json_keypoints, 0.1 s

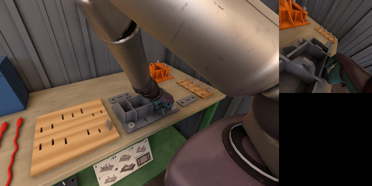R 418 -57 19, 6 -8 -100, 3 -100 8, 1, tips 16 38 124, 24 54 125, 7 55 125, -10 43 56, -22 42 51. Base. Camera 60 273 434, 71 -42 -56, -50 -87 1
{"arm": {"points": [410.6, -47.9, 138.3, 417.3, -46.3, 18.0, 417.9, -67.6, 19.6], "thumb": [15.5, 38.0, 124.1], "index": [23.7, 54.2, 125.2], "middle": [6.8, 54.6, 124.8], "ring": [-10.4, 43.2, 55.7], "little": [-22.0, 41.7, 50.9]}, "base": [0.0, 0.0, 0.000]}

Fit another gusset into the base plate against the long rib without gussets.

{"arm": {"points": [410.5, -47.0, 137.3, 417.3, -46.1, 17.1, 417.7, -66.0, 18.6], "thumb": [15.5, 45.0, 122.1], "index": [23.2, 50.7, 123.7], "middle": [6.3, 51.1, 123.3], "ring": [-10.6, 43.5, 55.5], "little": [-21.5, 41.7, 50.8]}, "base": [0.0, -0.1, 0.000]}
